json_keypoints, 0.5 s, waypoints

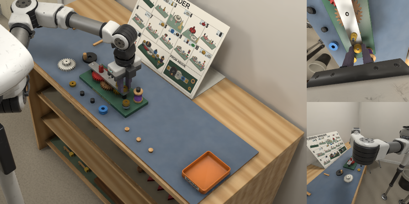R 639 -82 79, 0 0 -100, 99 -11 0, 22. Base. Camera -184 -929 1235, 53 45 -72, 69 -72 5
{"arm": {"points": [638.4, -82.1, 198.9, 617.8, -79.7, 78.9, 659.4, -84.2, 78.9]}, "base": [0.0, 0.0, 0.000]}

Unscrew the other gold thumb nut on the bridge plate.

{"arm": {"points": [638.7, -82.2, 198.9, 631.6, -89.1, 78.9, 645.7, -74.9, 79.0]}}
